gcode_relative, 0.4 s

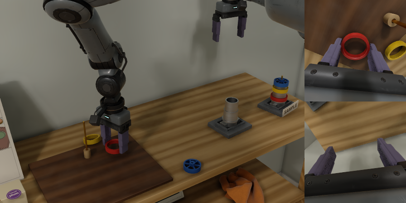R 619 -170 1070, 0 0 -100, 0 100 0, 94. L 437 337 863, 0 0 -100, 89 45 0, 58. Base. Camera -509 631 1549, 80 -35 -48, -41 -91 -1

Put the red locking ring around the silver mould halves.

T2 G91 G1 X0.3 Y-0.5 Z19.0 A0.0 B0.0 C0.0 S51.8
